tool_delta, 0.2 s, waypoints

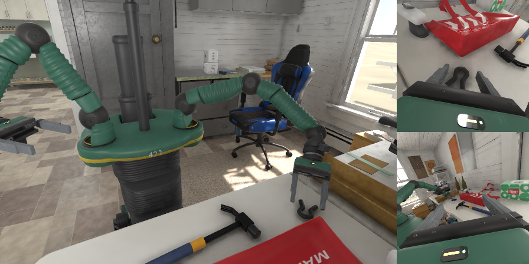R -400 265 513, 98 7 -21, -21 1 -98, 110. L 369 504 537, -30 65 -70, -92 0 39, 78. Base. Camera 547, 1 42 91, 100 -1 0

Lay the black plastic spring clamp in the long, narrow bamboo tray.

R500500500500500500500 L495501519500500500500 B500500500
